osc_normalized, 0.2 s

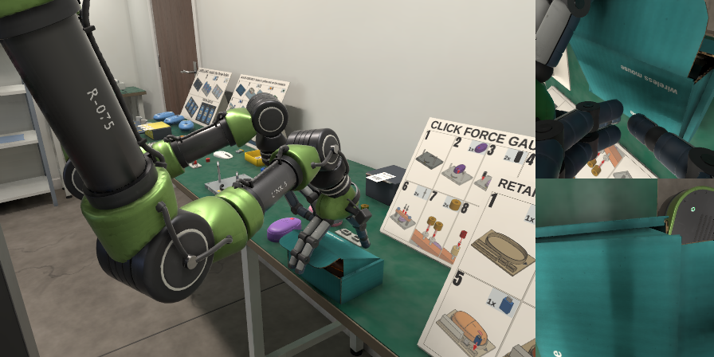R 499 39 61, -9 -2 -100, -96 -26 10, 126, tips 0 -92 135, 12 93 135, -12 91 136. L 499 107 119, 41 -53 -74, -20 74 -64, 4, tips 0 11 146, 12 -10 147, -12 -10 147. Base. Camera 154 -615 505, 30 89 -35, 94 -33 -5

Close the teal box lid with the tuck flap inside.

[0.005, 0.001, 0.001, 0.000, 0.000, 0.000, -1.00, 0.000, 0.113, 0.058, 0.000, -0.094, 0.046, 0.000, -0.093, 0.049, 0.006, 0.001, 0.001, 0.000, 0.000, 0.000, 0.94, 0.000, 0.000, 0.000, 0.000, 0.000, 0.000, 0.000, 0.000, 0.000, 0.000, 0.000, 0.000]
